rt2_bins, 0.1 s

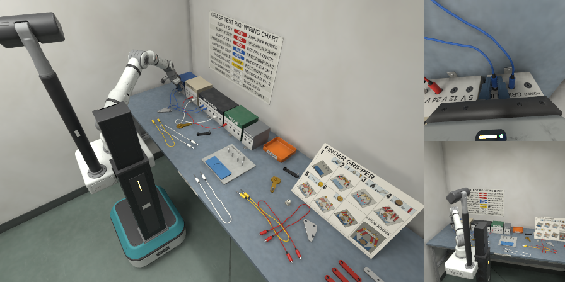R 477 -611 58, 0 -34 -94, 100 3 -1, 12. Base. Camera -1013 105 1015, 60 -42 -68, -56 -83 1

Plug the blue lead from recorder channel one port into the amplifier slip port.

0 128 126 128 128 128 128 255 128 128 128
